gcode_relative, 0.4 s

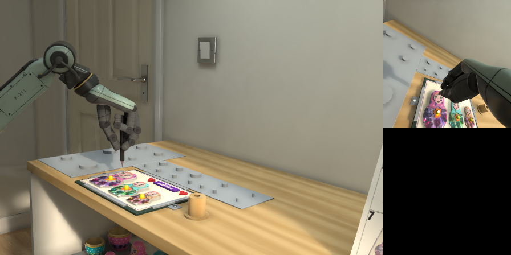R 429 -406 899, 5 -7 -100, 78 -62 8, 0, tips 21 49 148, 31 65 150, 8 66 150, -13 52 67. Camera -414 -1090 1140, 86 48 -18, 49 -87 3

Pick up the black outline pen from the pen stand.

G91 G1 X1.8 Y0.7 Z-6.6
